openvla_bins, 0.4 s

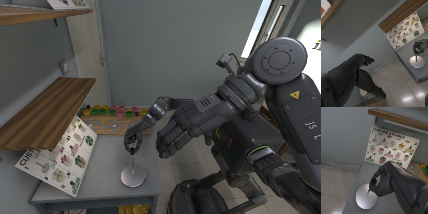R -134 202 692, -9 98 18, -100 -9 -3, 7, tips 15 31 124, 15 62 125, 6 45 63, -10 42 56, -22 42 51. L 59 84 342, -9 82 56, 98 -2 18, 96, tips 15 12 123, 21 -106 124, 4 -106 125, -13 -107 122, -28 -104 102. Base. Camera 783, 9 -82 -56

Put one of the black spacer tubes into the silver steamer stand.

128 131 129 128 128 128 0 128 128 128 128 128 128 128 128 128 128 128 128 128 128 128 128 127 129 128 128 128 255 128 128 128 128 128 128 128 128 128 128 128 128 128 128 128 128 128 128
